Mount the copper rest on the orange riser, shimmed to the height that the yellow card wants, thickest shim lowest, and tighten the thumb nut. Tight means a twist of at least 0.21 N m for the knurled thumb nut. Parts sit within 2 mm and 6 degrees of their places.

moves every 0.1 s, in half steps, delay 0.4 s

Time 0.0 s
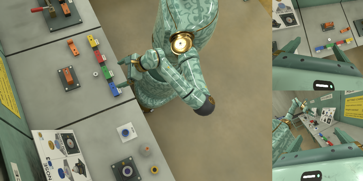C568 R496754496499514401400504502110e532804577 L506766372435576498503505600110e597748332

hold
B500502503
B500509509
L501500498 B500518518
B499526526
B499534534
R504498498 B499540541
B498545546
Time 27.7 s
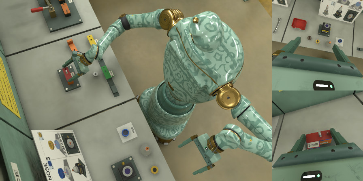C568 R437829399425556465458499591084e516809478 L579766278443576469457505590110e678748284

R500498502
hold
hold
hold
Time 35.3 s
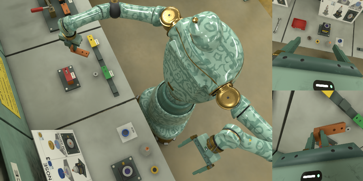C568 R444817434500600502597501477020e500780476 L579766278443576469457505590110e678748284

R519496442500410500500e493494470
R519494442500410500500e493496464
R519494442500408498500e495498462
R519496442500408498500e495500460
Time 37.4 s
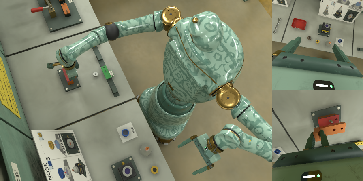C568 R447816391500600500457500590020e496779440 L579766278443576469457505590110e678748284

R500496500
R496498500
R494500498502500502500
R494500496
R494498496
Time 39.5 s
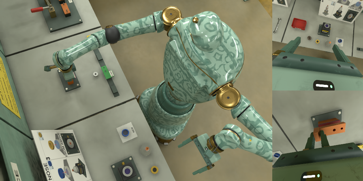C568 R443820389499600501457499590020e497778435 L579766278443576469457505590110e678748284

R500506500
R500506500
R502506500
R502506500
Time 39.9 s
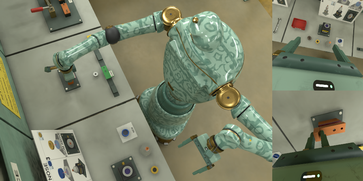C568 R443822389499600501457499590020e497779435 L579766278443576469457505590110e678748284

R500506500
R500502500
hold
hold
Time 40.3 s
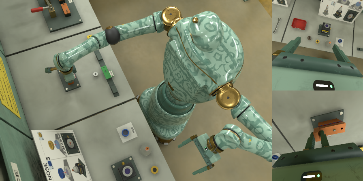C568 R443825389499600501457498590020e498781435 L579766278443576469457505590110e678748284

R500500500498500500518
R500498500
hold
hold
hold
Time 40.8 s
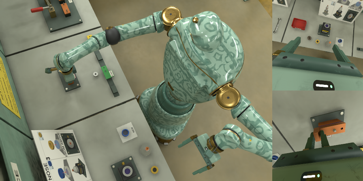C568 R443826389499600501457499591020e498781434 L579766278443576469457505590110e678748284

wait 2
R506476504
R514454508500500500505
R540454521
R567472539500498500509
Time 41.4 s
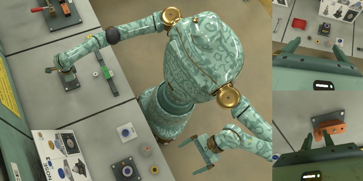C568 R443826389499600500457499591038e498781435 L579766278443576469457505590110e678748284

R579502550500494500500
R581528550502492496500
R577546546502492496500
R571556542500494496500
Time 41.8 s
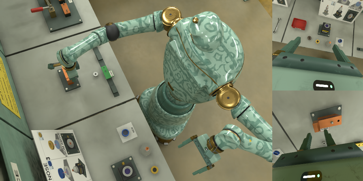C568 R449818392498600500457499590052e497781441 L579766278443576469457504590110e678748284

R563564539500496496500
R551570533500496496500
R532560519
R514544508
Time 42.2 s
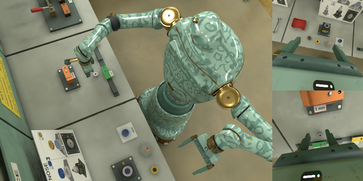C568 R464823401498600500453499588052e499788461 L579766278443576469457505590110e678748284

R506524502
hold
hold
hold
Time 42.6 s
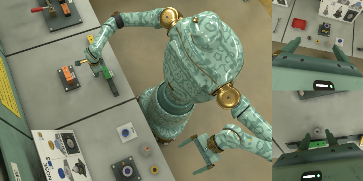C568 R475838408500600500450500587052e505797471 L579766278443576469457505590110e678748284

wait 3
R500514500502498500503
R502528500502498500494
R502530500
R502522500
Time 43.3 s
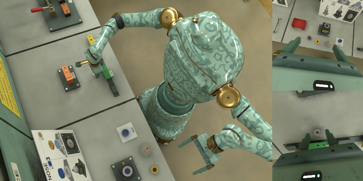C568 R476840408500600500451500587052e506799471 L579766278443576469457505590110e678748284

R502512500
hold
hold
R500498500500500500469
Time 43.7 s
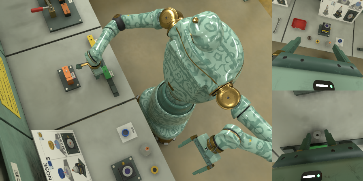C568 R476845408500600501450499586046e508801471 L579766278443576469457505590110e678748284

hold
hold
hold
hold
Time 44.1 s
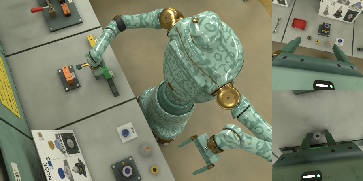C568 R476846408500600501450499586046e508802471 L579766278443576469457505590110e678748284

hold
R500478500
R498454500
R486432498
R470422497
R450424493500498500500
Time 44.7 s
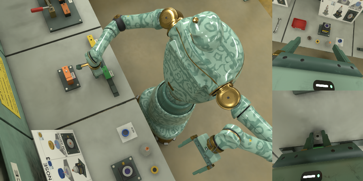C568 R476846408500600501450499586027e508802471 L579766278443576469457505590110e678748284

R436434489
R426448490498498500500
R418462490498496502500
R416480490
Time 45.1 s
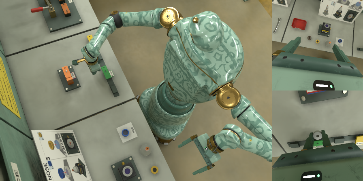C568 R471831407500600501450499586027e503794470 L579766278443576469457505590110e678748284

R420492490
R438498493e497494442
R460498497500498504500
R480500498
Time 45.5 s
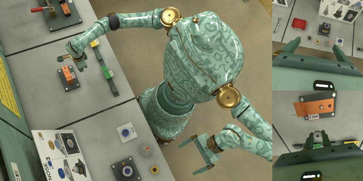C568 R454821405501600500448500585027e498786460 L579766278443576469457505590110e678748284

hold
hold
hold
hold
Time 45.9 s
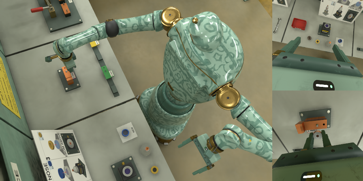C568 R442820404500600500447500585027e496783447 L579766278443576469457505590110e678749284

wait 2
R498498500
R494500498
R494502496
R494502496
R492500496
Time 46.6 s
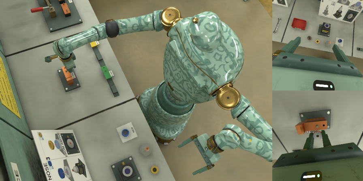C568 R441820404499600500447500585027e497783447 L579766278443576469457505590110e678749284

R492502498
R492502496
R492500496
R492500496
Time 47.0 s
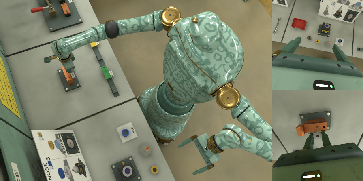C568 R440821403500600500447500585027e496782445 L579766278443576469457505590110e678749284

R492502498
R494504498
R498504500
R504504500500500500500
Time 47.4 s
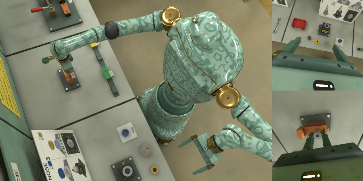C568 R438822402500600500447500585027e496781442 L579766278443576469457505590110e678749284

R504504500
R504504500
R502506500
R500506500
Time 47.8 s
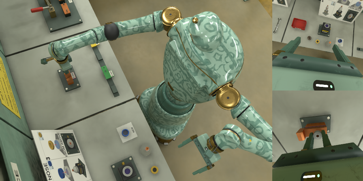C568 R436823402500600500447499585027e496780441 L579766278443576469457505590110e678749284

hold
R500504500
hold
hold
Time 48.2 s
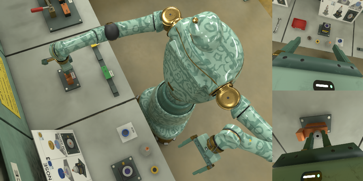C568 R437824402500600500447499585027e497781441 L579766278443576469457505590110e678749284

R500504500500528500500
R500504500500560500500
R500504500498588500500
R500504500498608500500
R500504500498616498500
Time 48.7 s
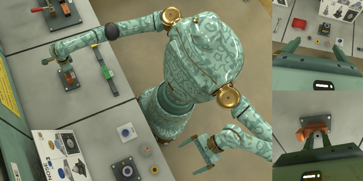C568 R437824402500600501449499586027e497781441 L579766278443576469457505590110e678749284

R500504500498618498500
R500504500498616500500
R500504500498618500500
R500504500498618498500
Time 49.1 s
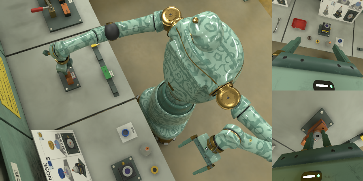C568 R437824402499600501518499598027e496781441 L579766278443576469457505590110e678749284

R500504500498618500500
R500504500498618500500
R500504500498616500500
R500504500498616500500
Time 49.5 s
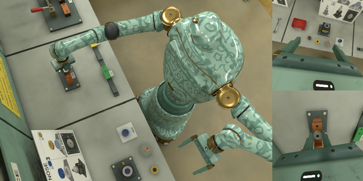C568 R437824402500600501588500548027e496781441 L579766278443576469457505590110e678749284

R500504500498618500500
R500504500498618500500
R500504500498620498500
R500504500498618498500
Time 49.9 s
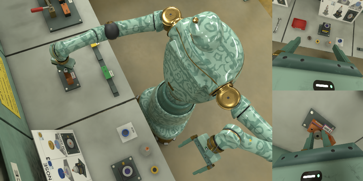C568 R437824402499600501596501472027e496781442 L579766278443576469457505590110e678749284

R500504500498616498500
R500504500498618498500
R500504500498614500500
R500504500498596500500
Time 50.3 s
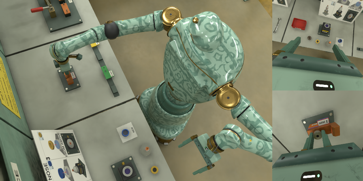C568 R437824402499600501527501404027e496780442 L579766278443576469457505590110e678749284

R500504500498570500515
R500504500498514500509
R500504500500458500500
R500498502500418500500
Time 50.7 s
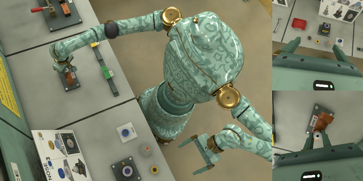C568 R437824402500600501444501417027e496779442 L579766278443576469457505590110e678749284

R502496500500394500500
R500498500500386502500
R500500500500384502500
R500500502500382500500
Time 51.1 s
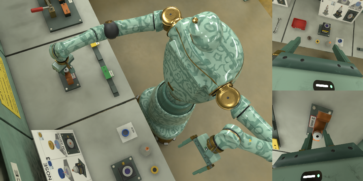C568 R437825402500600501449501414036e496779442 L579766278443576469457505590110e678749284

R500498500500384500500
R500498500500386500500
R500498502502384502500
R500498502502384502500
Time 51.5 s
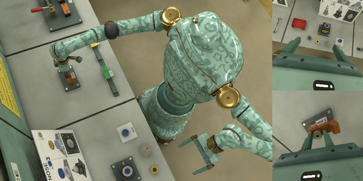C568 R437825402499600500522501402036e496780442 L579766278443576469457505590110e678749284

R502498500500384500500
R502498500500384500500
R500500500500384502500
R500500500500384502500
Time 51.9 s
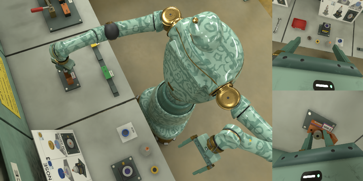C568 R437825402500600500590500457036e496781442 L579766278443576469457505590110e678749284

R502498500500384502500
R500498500500384500500
R500500502502384500500
R500498500500386502500
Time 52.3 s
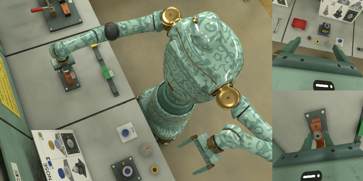C568 R437825402500600500585500553036e497781441 L579766278443576469457505590110e678749284

R500498500500388502500
R502498502500406502500
R502500500500430500500
R500500500500462500500
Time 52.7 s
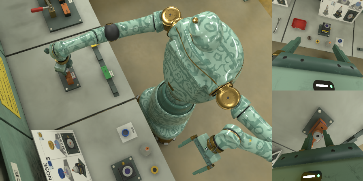C568 R437824402500600500511499599036e497781440 L579766278443576469457505590110e678749284

R500498500
hold
hold
R500500500500528500479
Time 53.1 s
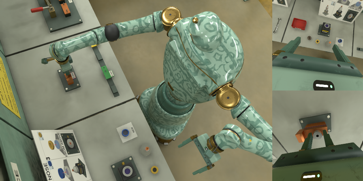C568 R437824402500600500450500587036e497782440 L579766278443576469457505590110e678749284

R500500500500560500500e498492504
R500498500500586500500
R500498500500606498500
R500498500500614498500
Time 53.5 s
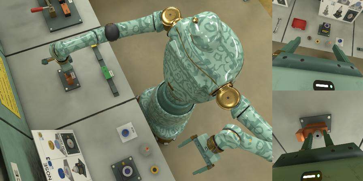C568 R437824402500600500448500586036e497782440 L579766278443576469457505590110e678749284

R500498500500616500500
R500498500500616500500
R500498500500614500500
R500498500500616500500
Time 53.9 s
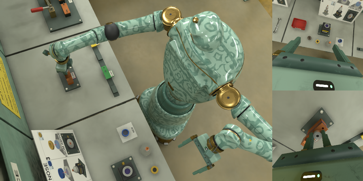C568 R437824402500600500520499598027e497781441 L579766278443576469457505590110e678748284

R500498500498616500500
R500498500498616500500
R500498500500618500500
R500498500500618500500
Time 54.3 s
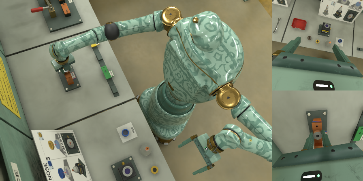C568 R437824402500600501583500556027e496781441 L579766278443576469457505590110e678748284

R500498500498616500500
R500498500498616500500
R500498500498618500500
R500498500498616500500
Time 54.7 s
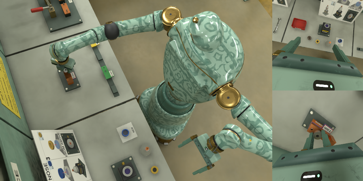C568 R437824402499600501591501459027e496780442 L579766278443576469457505590110e678748284

R500498500498616500500
R500498500498616500500
R500498500498614500500
R500498500498596500500
